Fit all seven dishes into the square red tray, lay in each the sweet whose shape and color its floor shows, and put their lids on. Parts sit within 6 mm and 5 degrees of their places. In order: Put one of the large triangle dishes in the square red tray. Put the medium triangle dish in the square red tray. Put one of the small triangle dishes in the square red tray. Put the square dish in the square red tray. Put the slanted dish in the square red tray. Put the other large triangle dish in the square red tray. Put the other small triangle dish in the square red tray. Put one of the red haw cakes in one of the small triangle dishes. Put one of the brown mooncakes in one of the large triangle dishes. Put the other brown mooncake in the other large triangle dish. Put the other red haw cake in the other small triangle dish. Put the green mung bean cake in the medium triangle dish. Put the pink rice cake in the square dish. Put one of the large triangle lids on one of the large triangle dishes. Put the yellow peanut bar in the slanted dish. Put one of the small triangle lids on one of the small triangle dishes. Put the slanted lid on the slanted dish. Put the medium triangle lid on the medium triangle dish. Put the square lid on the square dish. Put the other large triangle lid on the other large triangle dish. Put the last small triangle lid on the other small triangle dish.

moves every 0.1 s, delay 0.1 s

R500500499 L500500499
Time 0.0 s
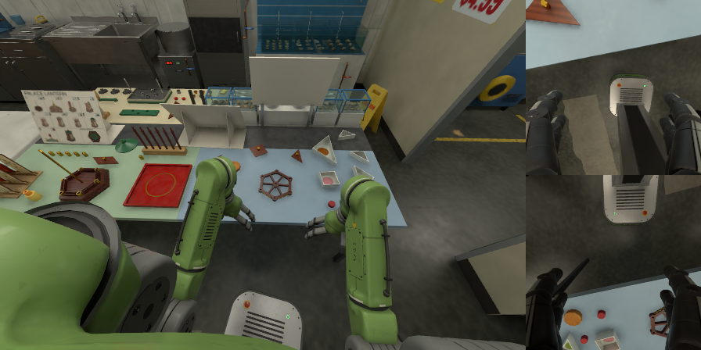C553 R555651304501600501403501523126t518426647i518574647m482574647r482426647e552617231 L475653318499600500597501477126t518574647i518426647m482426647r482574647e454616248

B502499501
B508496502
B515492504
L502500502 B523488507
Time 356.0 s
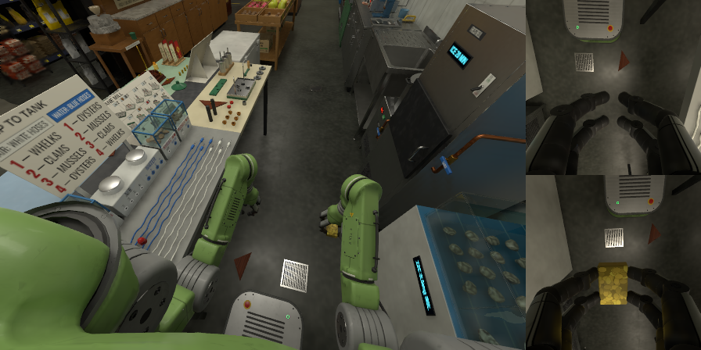C553 R564667318502600502403501524032t518476646i518524645m482523645r482476645e554630244 L484668335501600500403501523010t518513647i518487647m482487647r482513647e460629267

R499518500e500518500 L499519500e500518500
R499521499e500520500 L499521499e500520500
R500524498e500523499 L500523498e500523499
R500526498e500525499 L500525498e500525500
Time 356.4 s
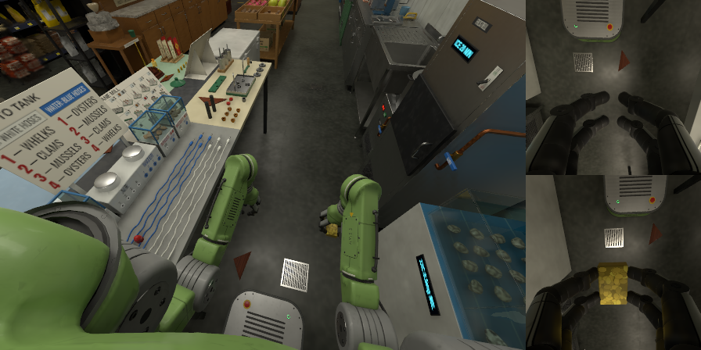C553 R564668318502600501403502524032t518476646i518524646m482524645r482476645e554631243 L484669335501600500403501523010t518513647i518487647m482487647r482513647e461630266

R500524499e500525500 L500524499e500525500
R500522499t500518494i501473489m501473488r501528488e500524501 L500523500e500523501
R500522499e500523501 L500522500e500523501
R500523499e500523500 L500523499e500524500
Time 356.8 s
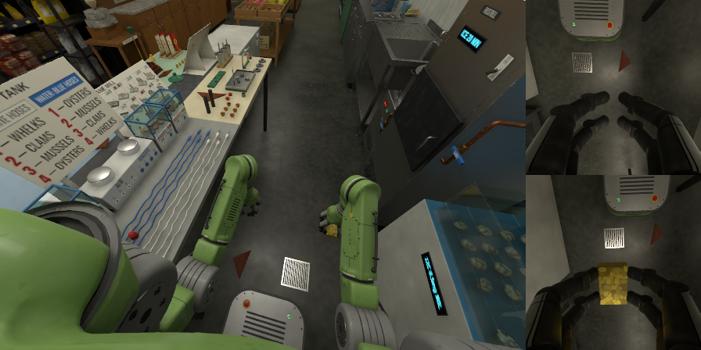C553 R564668318502600501403501524032t518476646i518524645m482524645r482476645e554631243 L484669335501600500403501523010t518513647i518487647m482487647r482513647e460630266

R500523499e500523500 L500522499e500524500
R500522499e500523501 L500522499e500523500
R500521499e500523501 L500522499e500522500
R499521499e500522501 L500522499e500523500
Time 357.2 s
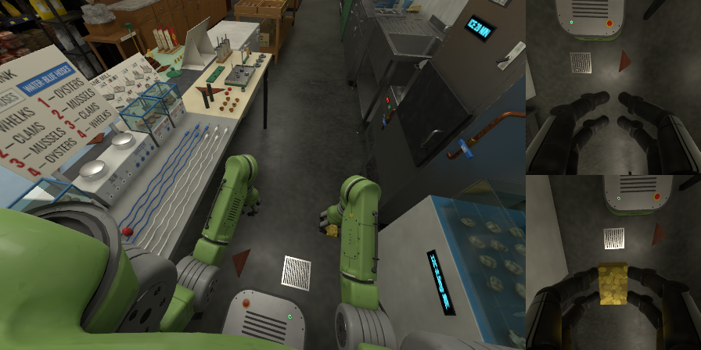C553 R564668318502600501403501524032t518476646i518524645m482524645r482476645e554631243 L485669335501600500403501523010t518513647i518487647m482487647r482513647e461630266

R499523499t500517494i501473490m501473489r501528488e500523500 L499523499e500523500
R500524499e500523500 L499523499e500524500
R500523500e500524501 L500524499e500524500
R500522499e500523501 L500522499e500523500
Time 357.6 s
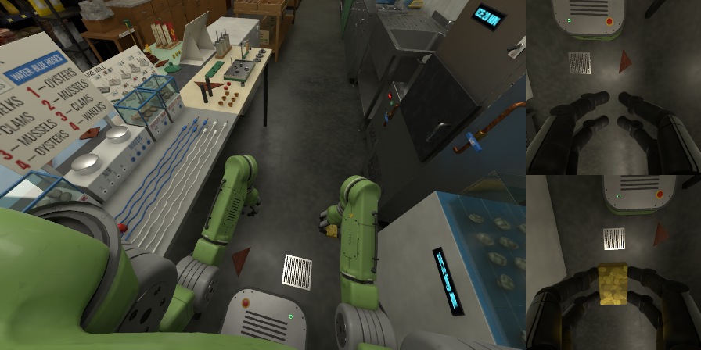C553 R564668318502600501403501524032t518476646i518524646m482524645r482476645e554631243 L484669335501600500403501523010t518513647i518487647m482487647r482513647e460630266

R500522499e500523500 L500522499e500522500
R500521499i501474489m501473489r501528488e500522500 L500521499e500522500
R499520499i501474489m501473489r501528488e500521501 L500521499e500522501
R499521499i501474489m501473489r501528488e500521500 L499521500e500522500
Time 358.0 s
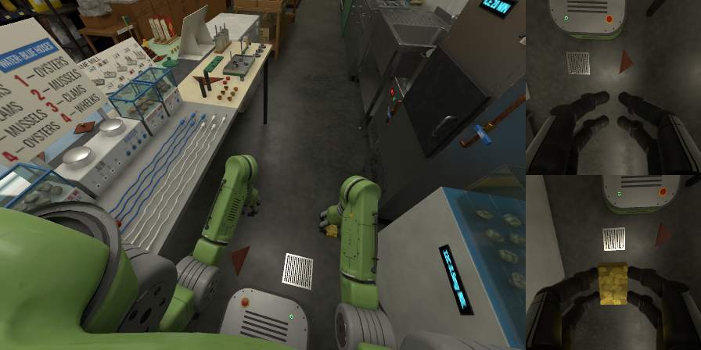C553 R564668318502600502403501524032t518476646i518524646m482524645r482476645e554631243 L485669335501600500403501523010t518513647i518487647m482487647r482513647e460630266

R500522499i501474489m501473489r501528488e500522500 L499521499e500522500
R500521499i501474490m501473489r501528488e500522501 L500520499e500521500
R500521500e500522501 L500521499e500522500
R500521500e500521501 L500521499e500522500
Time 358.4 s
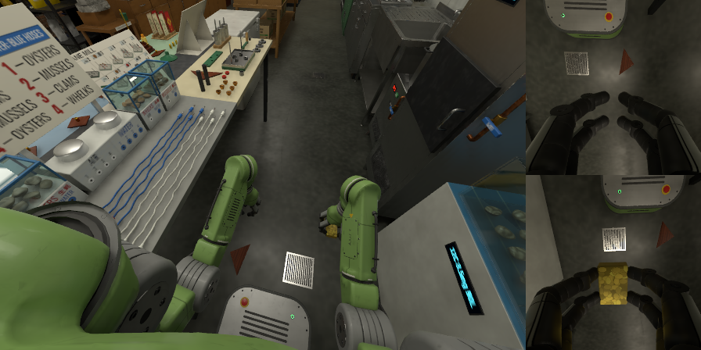C553 R564668318502600501403501524032t518476646i518524646m482524645r482476645e554632243 L484669335501600500403501523010t518513647i518487647m482487647r482513647e460630266

R500521499i501474489m501473489r501528488e500522500 L500522499e500522500
R500520499i501474489m501473489r501528488e500521500 L500520500e500521501
R500521499i501474490m501473489r501528488e500521500 L500521499e500522500
R499521499i501474490m501473489r501528488e500521500 L500521499e500522500
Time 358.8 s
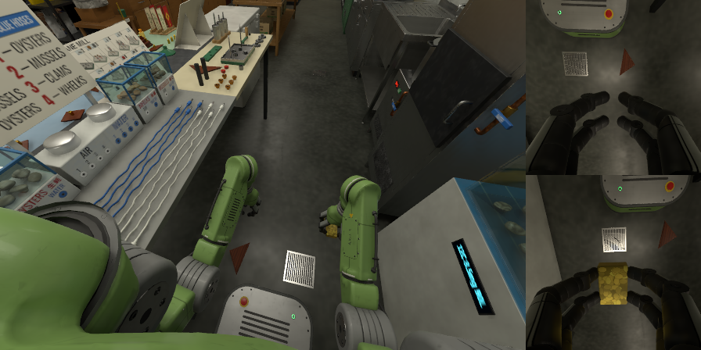C553 R564668318502600501403501524032t518476646i518524646m482524645r482476645e554631243 L484669335501600500403501523010t518513647i518487647m482487647r482513647e460630266

R500521499i501474490m501473489r501528488e500522500 L500522499e500522500
R500520499i501474490m501473489r501528488e500522501 L500521500e500521500
R500520500i501474490m501473489r501528488e500521501 L500520500e500521500
R499520500i501474490m501473489r501528488e500520500 L499519499e500520500
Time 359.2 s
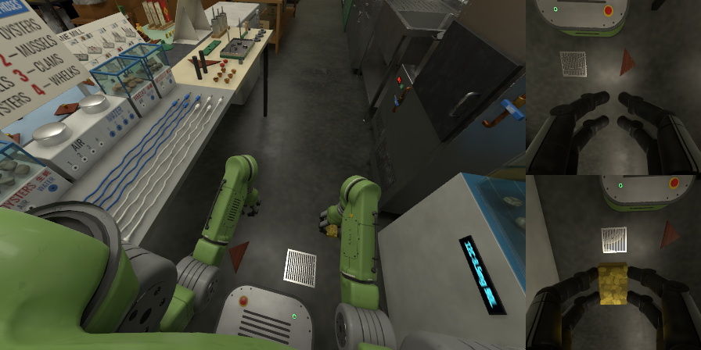C553 R564668318502600501403501524032t518476646i518524646m482524645r482476645e554631243 L485670335501600500403501523010t518513647i518487647m482487647r482513647e461630266

R499519499i501474490m501473489r501528488e500519500 L499518499e500520500
R500519499i501474490m501473489r501528488e500520500 L500519499e500520500
R500520499i501474490m501473489r501528488e500521500 L500521500e500521500
R500520499i501474490m501473489r501528488e500521500 L500521500e500521500
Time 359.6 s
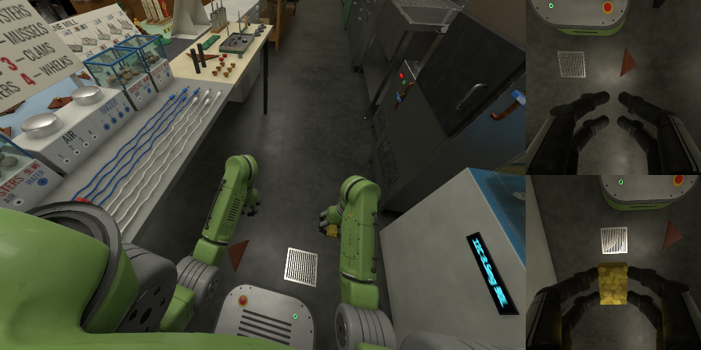C553 R564668318502600501403501524032t518476646i518524646m482524645r482476645e554632243 L484669335501600500403501523010t518513647i518487647m482487647r482513647e461630266

R500520499i501474490m501473489r501528488e500520500 L500520499e500520500
R500519500i501474490m501473489r501528488e500520501 L500519499e500520500
R500518500i501474490m501474489r501528488e500519501 L500517499e500519500
R500515499i501474490m501474489r501528488e500517501 L500515500e500517501
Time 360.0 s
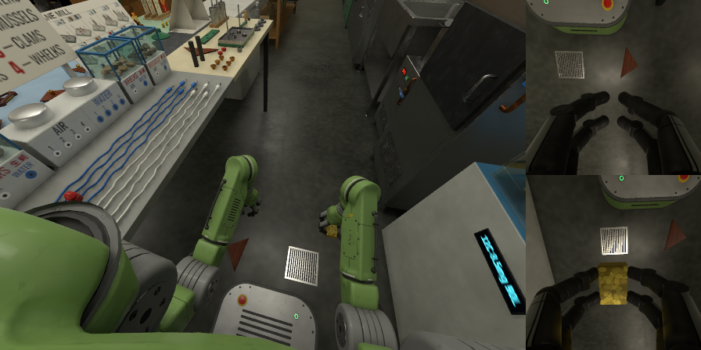C553 R564668318502600501403501524032t518476646i518524646m482524645r482476645e554631243 L484670335501600500403501523010t518513647i518487647m482487647r482513647e460630266

R500512499i501474489m501473489r501528488e501515501 L500512500e501515501
R500509499i501474489m501473489r501528488e501512501 L500509499e501512501
R500505500i501474490m501473489r501528488e501507501 L499506499e500507500
Ri501474490m501473489r501528488e500502500
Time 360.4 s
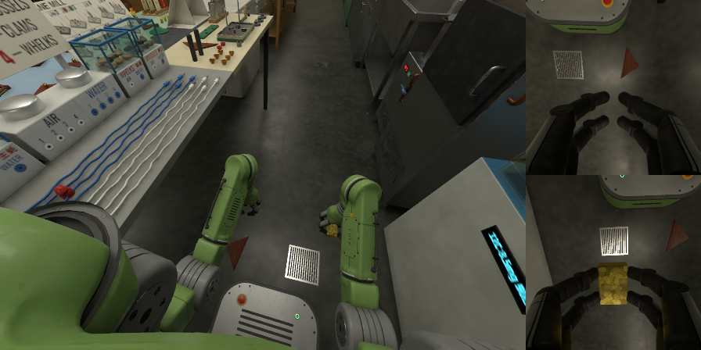C553 R564667318502600501403501524032t518476646i518524646m482524645r482476645e554630243 L485668335501600500403501523010t518513647i518487647m482487647r482513647e461629266

Ri501474490m501473489r501528488e500500500 Le501501501
Ri501474489m501473489r501528488
Ri501474489m501473489r501528488
R500500499i501474490m501473489r501528488
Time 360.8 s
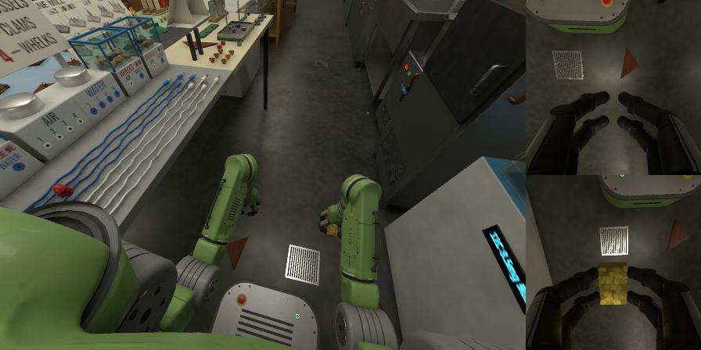C553 R564667318502600501403501524032t518476646i518524646m482524645r482476645e554630244 L484669335501600500403501523010t518513647i518487647m482487647r482513647e461629267

Ri501474490m501473489r501528488
R500502499i501474490m501473489r501528488e500502500 L500501499e501501500
R500505499i501474490m501473489r501528488e500505501 L500504499e501504500
R500508500i501474490m501473489r501528488e500509501 L500508500e501508501
R499511500i501474490m501473489r501528488e500512501 L500512500e501512501
R499514499i501474490m501473489r501528488e500514500 L500515500e500515500
